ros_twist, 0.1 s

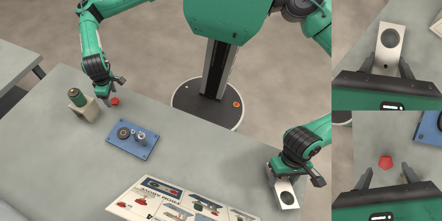R 536 -334 58, -1 0 -100, 94 35 -1, 74. L 576 418 32, 31 19 -93, 51 -86 -1, 58. Base. Camera 867 151 776, -44 -27 -85, -45 89 -5

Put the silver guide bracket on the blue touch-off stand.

right_twist: {linear: {x: 0.000, y: 0.000, z: 0.000}, angular: {x: 0.00, y: 0.00, z: 0.00}}
right_gripper: {position: 0.074}
left_twist: {linear: {x: 0.004, y: -0.047, z: 0.166}, angular: {x: 0.04, y: -0.06, z: -0.17}}
left_gripper: {position: 0.048}
cmd_vel: {linear: {x: 0.000, y: 0.000}, angular: {z: 0.00}}
